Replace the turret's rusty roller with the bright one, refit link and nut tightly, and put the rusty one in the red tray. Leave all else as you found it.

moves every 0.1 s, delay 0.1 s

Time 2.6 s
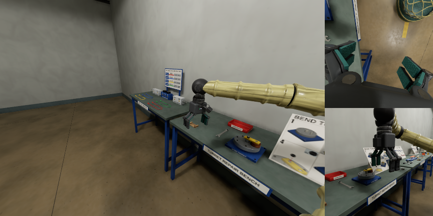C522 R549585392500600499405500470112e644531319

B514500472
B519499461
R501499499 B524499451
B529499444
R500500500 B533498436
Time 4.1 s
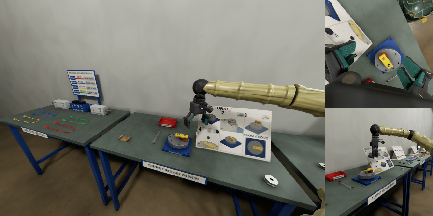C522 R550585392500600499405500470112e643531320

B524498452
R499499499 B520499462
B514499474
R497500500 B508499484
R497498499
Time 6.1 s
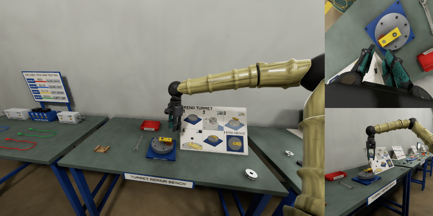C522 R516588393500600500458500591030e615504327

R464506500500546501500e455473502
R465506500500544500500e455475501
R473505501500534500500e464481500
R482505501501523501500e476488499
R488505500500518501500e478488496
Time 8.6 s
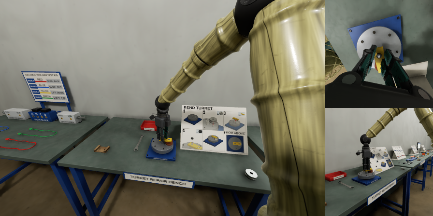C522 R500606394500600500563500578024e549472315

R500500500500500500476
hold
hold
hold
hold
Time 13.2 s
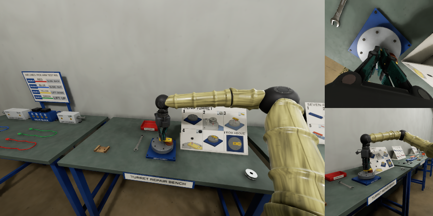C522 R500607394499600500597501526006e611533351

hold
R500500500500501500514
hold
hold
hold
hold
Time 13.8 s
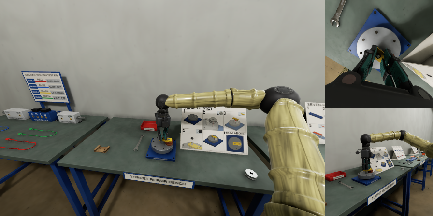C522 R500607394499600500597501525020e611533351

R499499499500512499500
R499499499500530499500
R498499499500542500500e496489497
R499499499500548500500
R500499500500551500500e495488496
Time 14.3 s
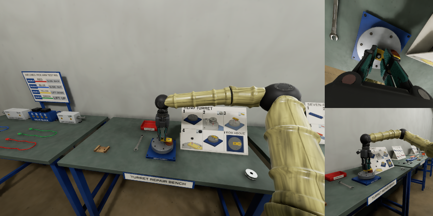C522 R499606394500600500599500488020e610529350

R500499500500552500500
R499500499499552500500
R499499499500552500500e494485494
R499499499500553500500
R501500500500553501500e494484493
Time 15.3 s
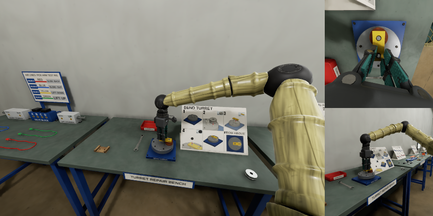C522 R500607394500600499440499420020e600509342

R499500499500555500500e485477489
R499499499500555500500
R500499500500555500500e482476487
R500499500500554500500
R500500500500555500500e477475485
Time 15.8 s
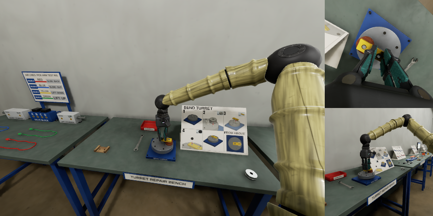C522 R500607394500600500400500510020e590496335

R499499500500555500500
R499500499500555501500e471474483
R499499499500555501500
R500499500500555500500e466476482
R500500500500555500500
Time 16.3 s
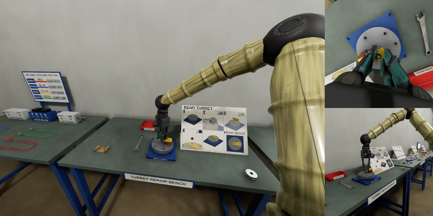C522 R500607394499600500448500585020e578485328

R500500500500554500500e460479481
R500500500500554500500
R500499500500555500500e456483480
R500500500500554500500
R500500500500536500500
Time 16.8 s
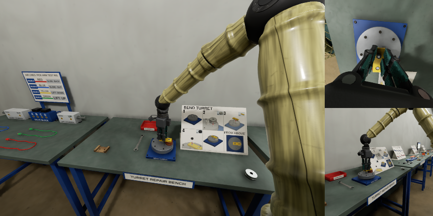C522 R500606394500600500546500589020e556474318

R499499499500514500500
R500500500
R501500500500500500480
hold
hold
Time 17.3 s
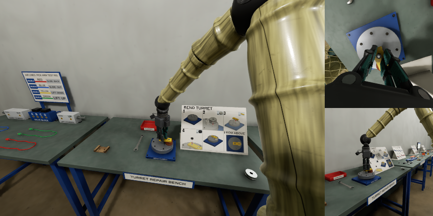C522 R500606394500600500572500569020e547471314

hold
R500500500500498500500
R500500500500481500500e519505508
R499500499500460500500e537511516
R500500499500448500500
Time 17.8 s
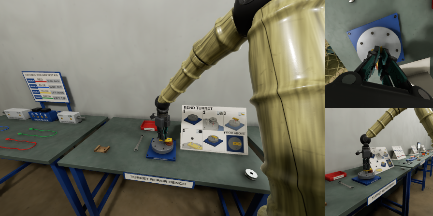C522 R500606394500600501564499577008e550472315

R500499499500445500500e548519521
R499499499499445500500
R499499499499444501500e546525522
R499499499499445501500e544526522
R499499499500445501500
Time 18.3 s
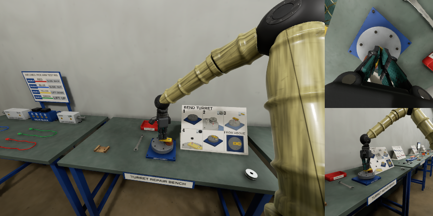C522 R500606394501600500470500595008e572481325

R499499499500445501500e536528519
R499499499500444500500
R499499499500444500500e530530517
R499498499500445500500
R500498499499446500500e524528515
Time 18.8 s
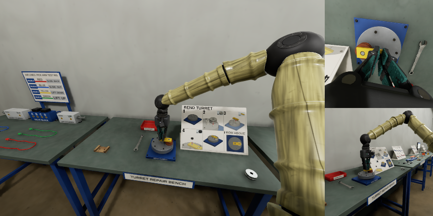C522 R500606394501600500401501513008e592498336

R500498499499445500500
R500498499500445500500e520526513
R499498499500445500500
R499498499500445500500e515523511
R499498499500445500500
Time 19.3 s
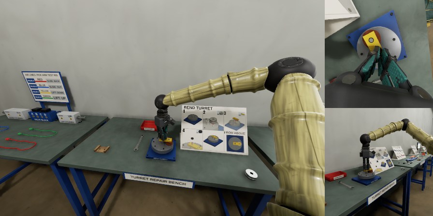C522 R500606394501600500437500422008e601511343

R500498499500445500500e512521508
R500498499500445500500
R500498499500446500500e510519507
R500498499500447500500
R500498500500447500500e507517507
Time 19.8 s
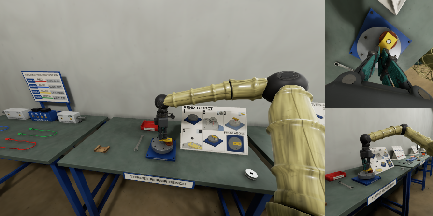C522 R500606394501600500524500403008e606520346

R499498500500448500500
R499498500500448500500e505516506
R500498499501447500500
R500498499501447500500e506515504
R500498499500447500500
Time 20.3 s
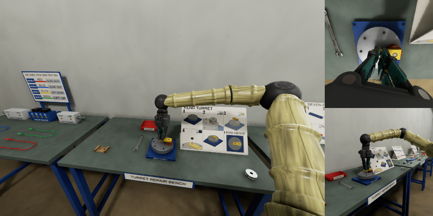C522 R500606394500600500597500476008e610530350

R499498500500458500500
R499498499500478500500
hold
hold
R500499499500500500500
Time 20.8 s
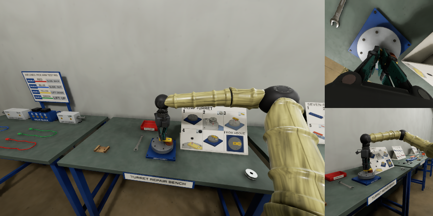C522 R499606394500600500597500524008e610532351

hold
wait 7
R500499499500500500512
hold
hold
R499500500
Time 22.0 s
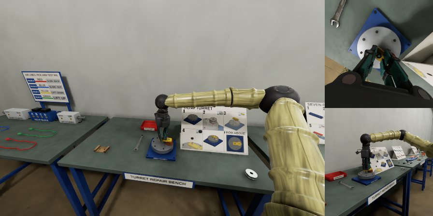C522 R500606394500600500597500524020e611532351

R499500500500511500500
R500499500500531500500
R500498500500546500500e496488496
R499499500500551500500
R499500500500552500500e495487496
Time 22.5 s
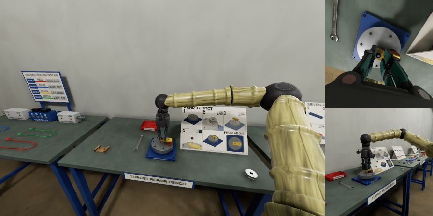C522 R500606394500600500599500485020e610529350

R500499500500552500500
R500500499500553500500e495485494
R500499499500552500500
R499500499499552501500e493484493
R499499500500554501500e493484493
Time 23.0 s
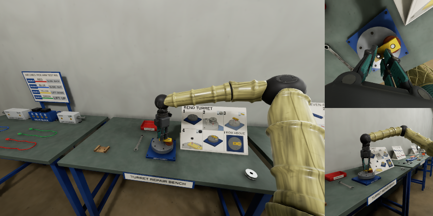C522 R500606394501600500534500406020e606519346

R500499500500555500500
R500499500499555500500e489480492
R499499500500555500500
R500500500500555500500e487479491
R500500499500555500500
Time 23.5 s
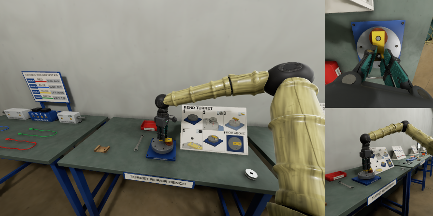C522 R500606394500600500437500422020e600508341

R500500499500554500500e485478489
R499499500500555500500
R499499500499555501500e481476487
R499499500500555500500e479476486
R500500499500555500500
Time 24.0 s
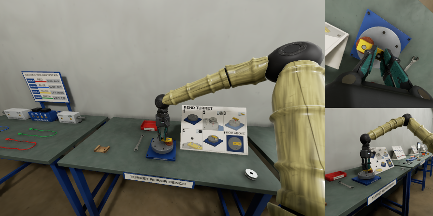C522 R500606394500600499401500513020e590495335

R500500499500554500500e472474483
R500499500500555500500
R500500500500555500500e467475482
R499500500500555500500
R499500500500555500500e462477481
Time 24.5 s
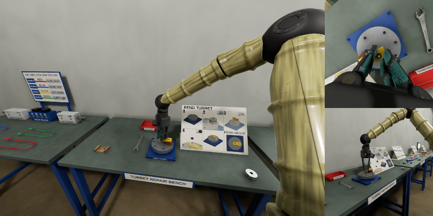C522 R500606394500600500451500587020e576484327

R499499500500555500500
R500499500500555500500e458481480
R500500499500554500500
R500500499500551500500e458487482
R500499500500532500500
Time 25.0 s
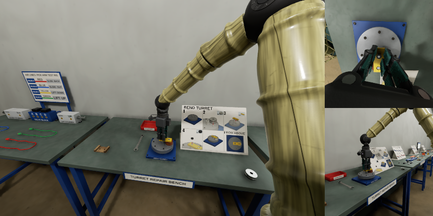C522 R500606394500600500549500587020e554473317

R500499500500511500500
hold
R500501500500500500480
hold
hold
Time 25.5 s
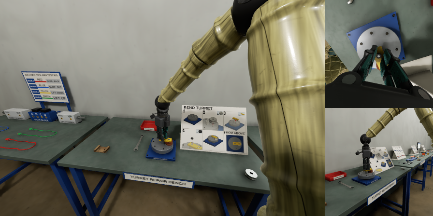C522 R500606394500600500572500569009e547471314

hold
R500499499500496500500
R500499499500477500500
R500499499500456500500e537510515
R500499499500446500500e547516520
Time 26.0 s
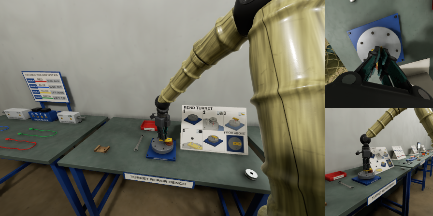C522 R500606394500600500555500584006e554473317

R500499499500445500500
R500499499500444500500e547522521
R499499499500444500500
R500498499499445501500e543526522
R500498499499445501500e540528521
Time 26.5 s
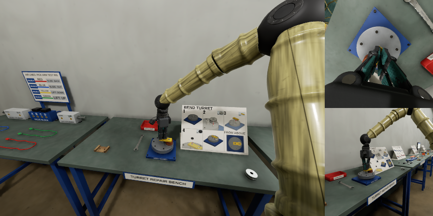C522 R500606394500600501466499594006e572481325

R500498499500445500500e537529520
R500498499500445500500
R499498499500445500500e529528517
R500498499500445500500
R500498499500445500500e523527514
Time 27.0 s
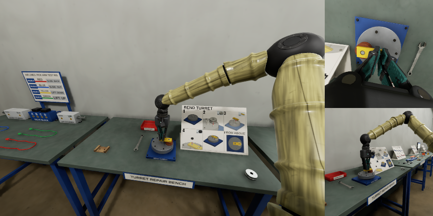C522 R500606394500600500400500509006e593499336

R500498499500445500500
R500498499500445500500e518525512
R500498499500445500500
R500498499500445500500e514523511
R500498499500445499500
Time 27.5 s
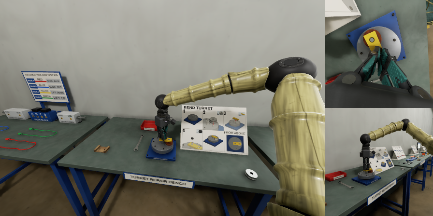C522 R500606394500600500441500419006e602512343

R500498499500445499500e511521509
R500498499500445500500
R500498499500447500500e509519507
R500497499501447500500
R500497499501448500500e507516506
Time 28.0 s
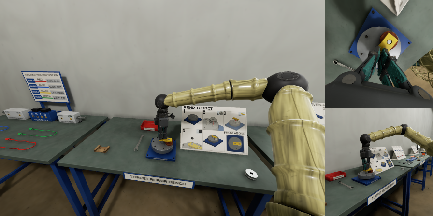C522 R500606394500600500528500404006e606520346

R500497499501448499500
R500497499500447499500e505515506
R500497499500447500500
R500497499500448500500
R500497499501448500500e504513504
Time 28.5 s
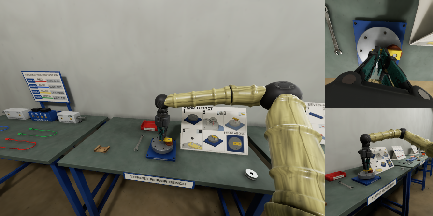C522 R500606394500600500598500479006e610529350

R500497499501461500500
R500498499500482500500
hold
hold
R500499499500500500500
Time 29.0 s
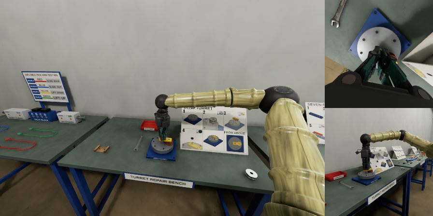C522 R500606394500600500597500524006e611532351

hold
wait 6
R500499499500500500514
hold
hold
R499500500
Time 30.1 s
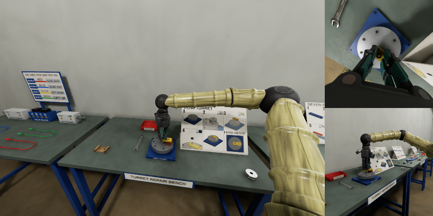C522 R500606394500600500597500524020e611532351

hold
R500500500500515500500
R500498500500535500500
R499497500500547500500e495488496
R499498500500551500500
